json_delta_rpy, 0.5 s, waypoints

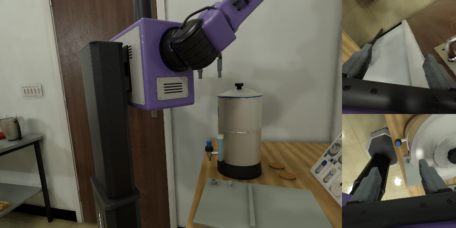R 326 -29 406, 0 0 -100, 61 -80 0, 70. L 326 385 312, 0 0 -100, 0 100 0, 94. Base. Camera -271 -642 398, 53 83 -17, 84 -55 -6

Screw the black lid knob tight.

{"right": {"position": {"x": -23.9, "y": 36.2, "z": 0.8}, "rotation": {"roll": -0.1, "pitch": 0.0, "yaw": 59.0}}, "left": {"position": {"x": -0.1, "y": 0.0, "z": -0.1}}}
